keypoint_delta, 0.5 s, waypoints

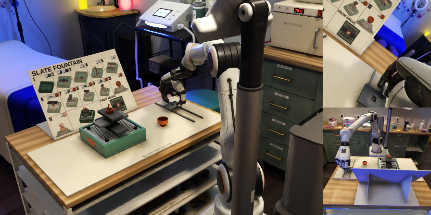R 16 705 1503, 1 100 -1, -64 1 77, 36, tips 21 27 164, 22 106 166, 9 62 105, -14 57 94, -30 55 85. Base. Camera 740, -2 43 90, 100 5 0

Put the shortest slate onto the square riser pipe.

R500516500503500497497500503t501499501i500500500m500500500r500500500l500500500 B500500500
